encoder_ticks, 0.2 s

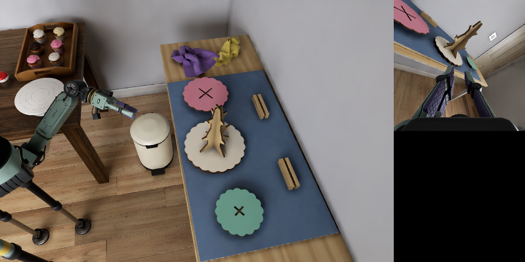R joints -120 40 66 120 -110 -73 -3, 591 249 127, 82 -54 -18, -25 -63 74, 23. Torso joints 616. Base. Camera 716 -473 999, 11 55 -82, 98 -19 0
680,2508,2800,3417,792,1216,2012,23,616,0,0,2048

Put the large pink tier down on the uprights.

700,2472,2767,3417,820,1191,2000,23,617,0,0,2048
